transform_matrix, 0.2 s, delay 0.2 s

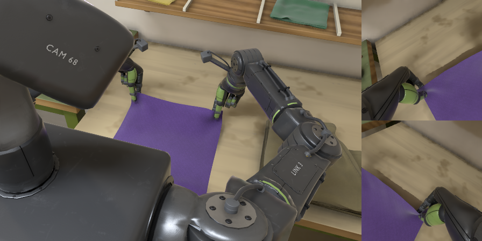R 597 -129 49, -37 21 -91, 93 9 -35, 0, tips 7 40 124, 18 45 123, 7 45 63, -10 43 56, -22 42 51. L 598 128 48, -37 -20 -91, -93 11 35, 0, tips 14 -39 125, 17 -54 126, 7 -45 62, -10 -43 56, -22 -42 51. Base. Camera -138 -209 696, 71 18 -68, 28 -96 3
right matrix: -0.010 0.931 -0.365 0.597 0.974 0.091 0.205 -0.129 0.225 -0.354 -0.908 0.049; gripper: 0.000; thumb: 0.007 0.040 0.124; index: 0.018 0.045 0.123; middle: 0.007 0.045 0.063; ring: -0.010 0.043 0.056; little: -0.022 0.042 0.051
left matrix: -0.027 -0.930 -0.367 0.598 -0.973 0.108 -0.202 0.128 0.228 0.352 -0.908 0.048; gripper: 0.000; thumb: 0.014 -0.039 0.125; index: 0.017 -0.054 0.126; middle: 0.007 -0.045 0.062; ring: -0.010 -0.043 0.056; little: -0.022 -0.042 0.051
base: 0.000 0.000 0.000

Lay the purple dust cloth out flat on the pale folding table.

right matrix: -0.013 0.919 -0.394 0.620 0.975 0.099 0.197 -0.127 0.220 -0.382 -0.898 0.032; thumb: 0.016 0.051 0.121; index: 0.019 0.037 0.120
left matrix: -0.013 -0.919 -0.393 0.621 -0.975 0.099 -0.200 0.131 0.222 0.381 -0.897 0.033; thumb: 0.016 -0.052 0.121; index: 0.019 -0.040 0.121
